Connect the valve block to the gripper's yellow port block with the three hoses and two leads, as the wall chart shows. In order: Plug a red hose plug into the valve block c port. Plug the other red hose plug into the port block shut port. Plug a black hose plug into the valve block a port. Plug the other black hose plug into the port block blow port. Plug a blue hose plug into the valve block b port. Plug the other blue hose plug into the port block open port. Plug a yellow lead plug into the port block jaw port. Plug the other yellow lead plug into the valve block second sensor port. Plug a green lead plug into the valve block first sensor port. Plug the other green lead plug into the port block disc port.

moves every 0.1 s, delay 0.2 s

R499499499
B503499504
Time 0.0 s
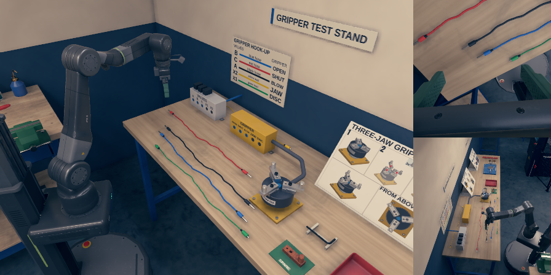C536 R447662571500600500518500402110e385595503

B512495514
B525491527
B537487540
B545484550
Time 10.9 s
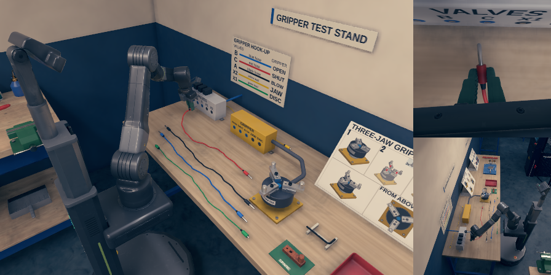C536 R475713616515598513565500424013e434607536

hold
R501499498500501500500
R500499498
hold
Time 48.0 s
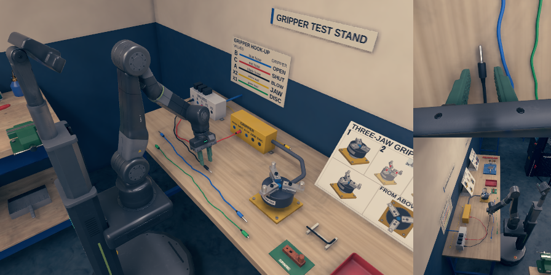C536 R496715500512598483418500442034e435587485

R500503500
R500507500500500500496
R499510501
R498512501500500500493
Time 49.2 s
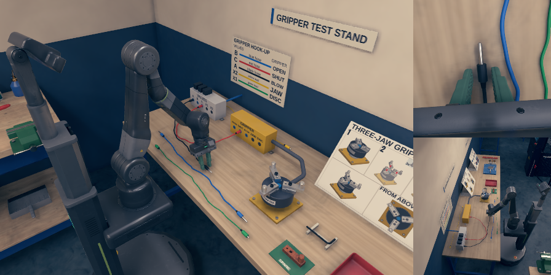C536 R495723500512598483418500442027e442589491

hold
hold
hold
hold
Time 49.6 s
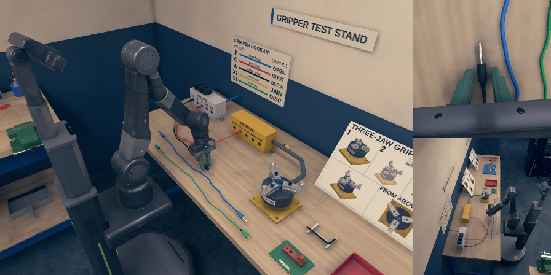C536 R495723501512598483419500442013e442589491

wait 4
R500500500
hold
hold
R500493502500499500500
R501484503500497500500
R502475505500493500500
R503470508500490500500
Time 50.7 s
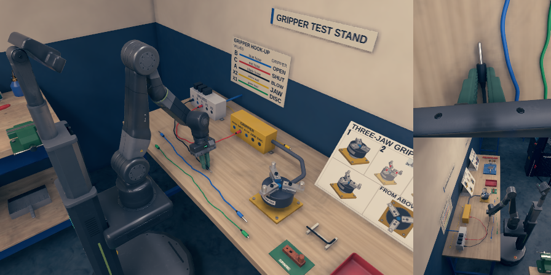C536 R495721501512598483420500440013e439588489

R505472511500487500500
R508478513500485500500
R509485514500484500500
R510488514500484500500
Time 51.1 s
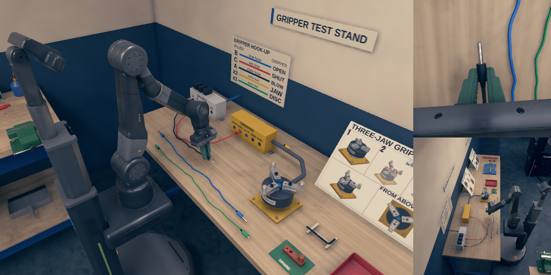C536 R497709505515598486431500428013e431586483

R511489514500485500500
R511489514500485500500
R512491514500484500500
R513492514500484500500
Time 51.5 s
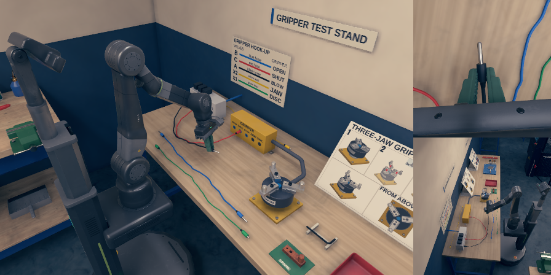C536 R502703512518598490453500412013e431586483

R513493513501484500500
R512495512501484500500
R512496512500484500500
R512497513500484499500
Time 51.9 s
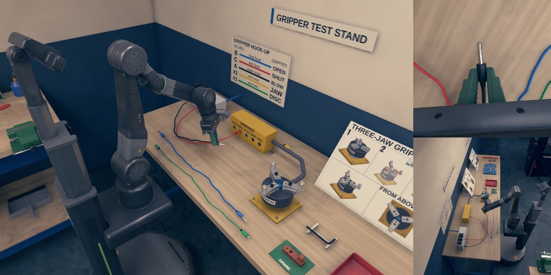C536 R508700518520598495474500403013e433586485

R512498513500484499500
R513499513500484500500
R513503512500485500500
R513507512500485500500
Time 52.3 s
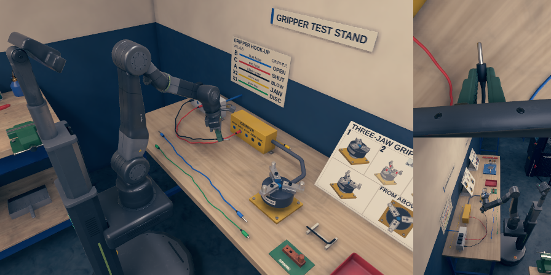C536 R513699524521598500499500400013e437587488

R512508512500484500500
R512509512501484500500
R513511511501484500500
R515513511500484500500
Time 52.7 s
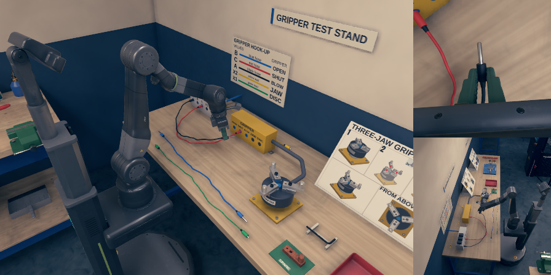C536 R519702529520598505523500403013e443589492

R517514513500484500500
R518514515500485500500
R518513514500487499500
R517511512500489499500
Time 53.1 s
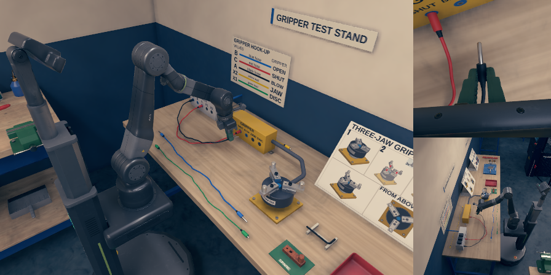C536 R527709536517598510548500412012e453594499

R514507509501492500500
R509505506501495500500
R504502503
hold
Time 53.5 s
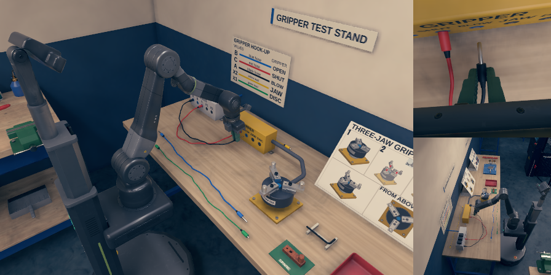C536 R534713540516598513559501419013e459597503

hold
hold
hold
R502499501
R505498503499499500500
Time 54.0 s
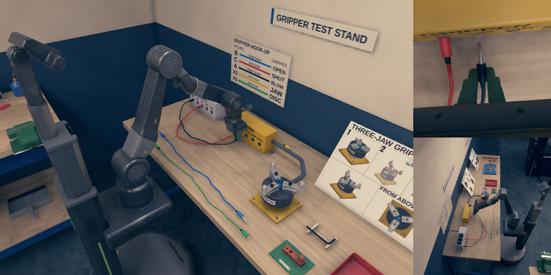C536 R534714541516598513559501420013e459597503

R506499504
R505500504
R506499504
R507499505
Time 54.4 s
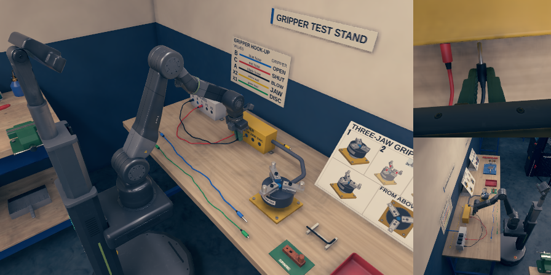C536 R537714542516598512560500420013e461599505

R507500505
R507499504
R508500505
R508500505
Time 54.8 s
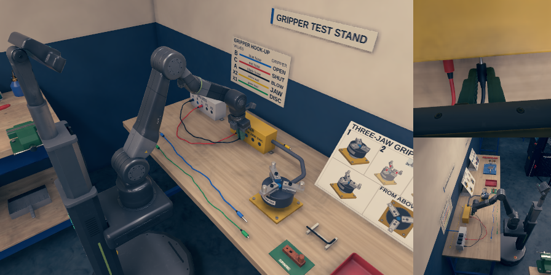C536 R539713545516598512560500420013e463600506

R509500506
R509500506
R507500505501500499500
hold
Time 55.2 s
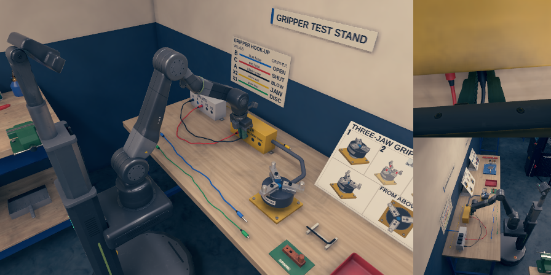C536 R542713546515598512560500420013e465602508

hold
R502500501
R501500500
R500500499
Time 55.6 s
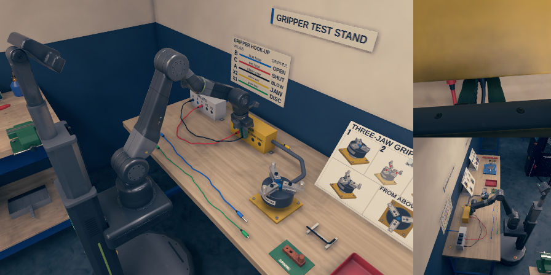C536 R542713547515598512560500420013e465602508

R499499498
hold
R499499498
hold
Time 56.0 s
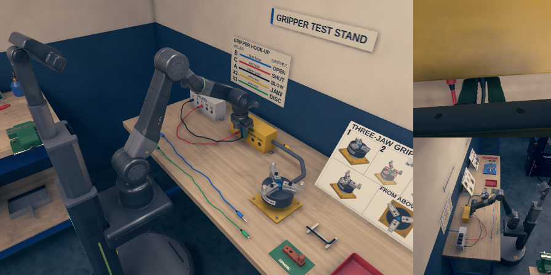C536 R542714547516598513560500420013e465601507

hold
R499499498500500500516
hold
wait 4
R498496499
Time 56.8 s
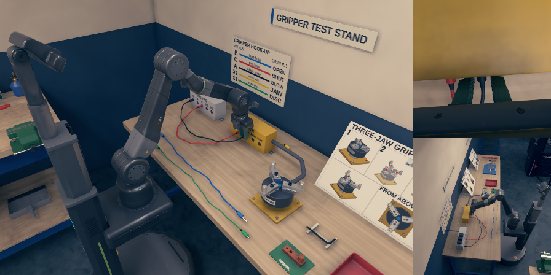C536 R542713546516598513560501420029e465601507

R495490497
R494485495
R494483495
R496488497
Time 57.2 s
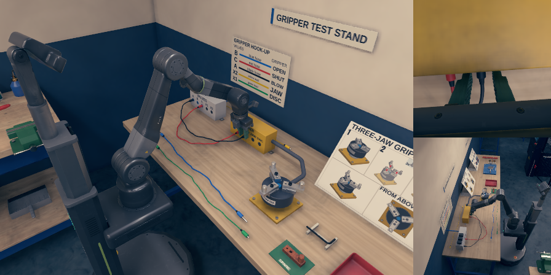C536 R541710545516598513560500420029e462599505

R498494499
hold
hold
R489496500500498500500
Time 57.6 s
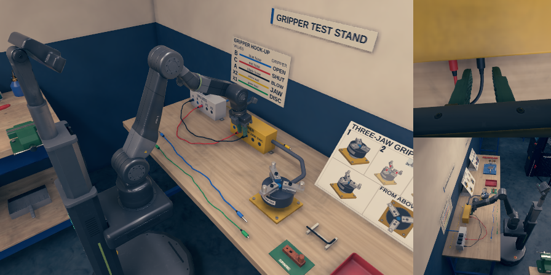C536 R540707545516598513560500420029e461598504

R478492501500495500504
R467487503500491500500
R459484504500489500505
R456485502500487500500
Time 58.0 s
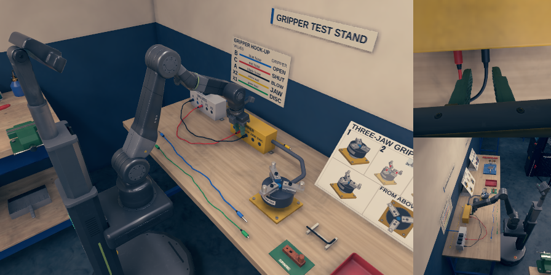C536 R533704545515598514565500424029e454595501

R457489501500486500500
R459495502500486500500
R460499504500485500500
R462501505500485501500
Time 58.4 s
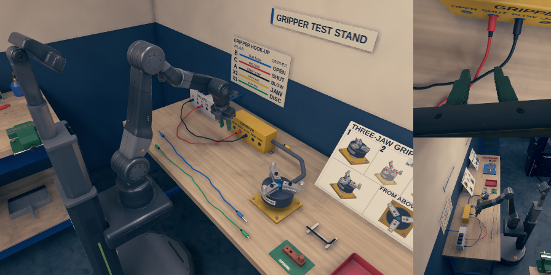C536 R515699546513598516579500438034e441589494

R464500506500485501500
R466499507500484500500
R467499507500484500500
R468500507500485501500
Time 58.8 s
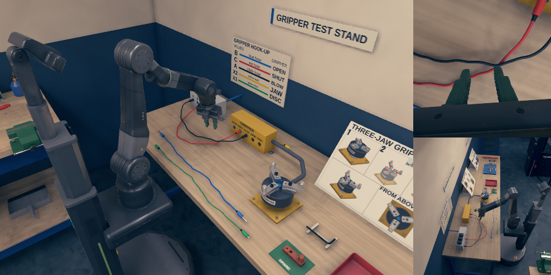C536 R498699549509598519591500458034e434587490

R469502506500485501500
R471503505501485500500
R472503505501485500500
R473502506500485501500
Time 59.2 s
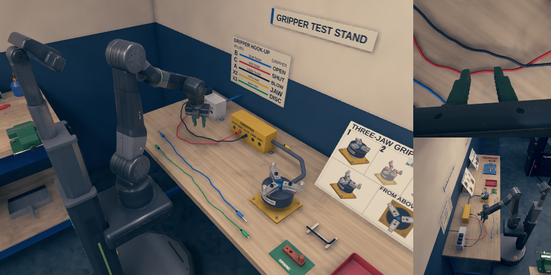C536 R484700552504598520598500481034e429586487

R473502506500485501500
R472503506500485500500
R471504507500485500500
R470505508500485501500
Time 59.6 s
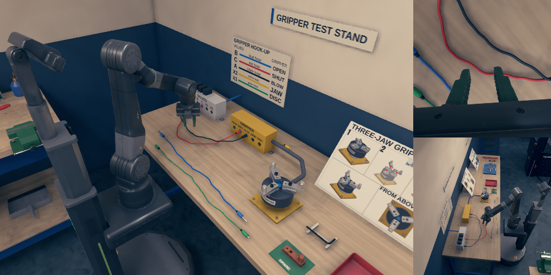C536 R472701555499598521600500505034e426586486

R470506508500485501500
R469506509500485500500
R467507511501485500500
R466510511501485501500
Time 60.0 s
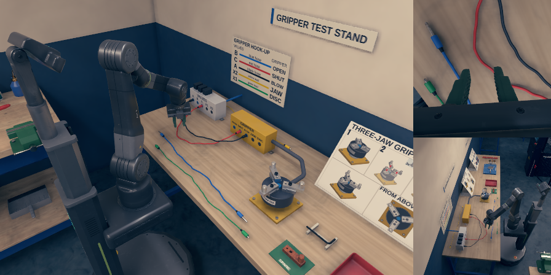C536 R458703559494598520596500528034e424586487

R466514510500485501500
R471517509500487500500
R477518506500490500500
R484515504500493501500
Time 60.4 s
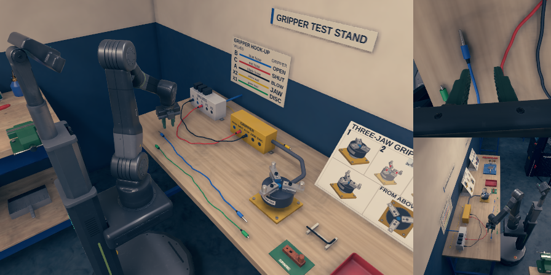C536 R443709564490598518587500549034e423587493

R490510502500496501500
R495505500501498500500
hold
hold
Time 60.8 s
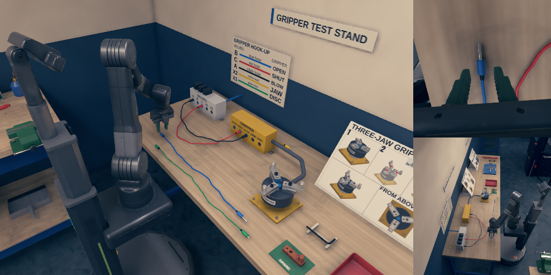C536 R437715565488598517582500557034e422588498

R500499500
R500500500500500500503
R501503500
R501506500500500500496
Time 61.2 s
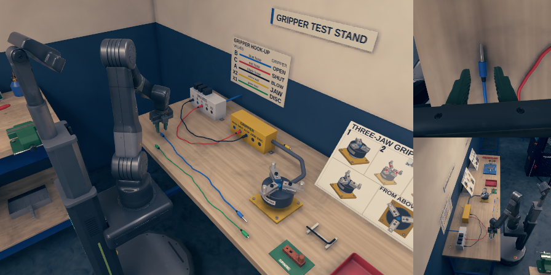C536 R437715565488598517582500557034e422588498

R501510500
R501513500500501500492
R501513501
R500511500
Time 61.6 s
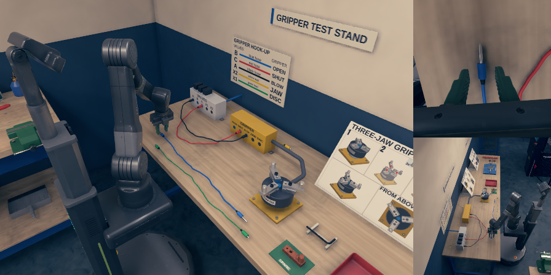C536 R437719566488598517582500557027e422589502

R500508499
R500505499
hold
R500500499
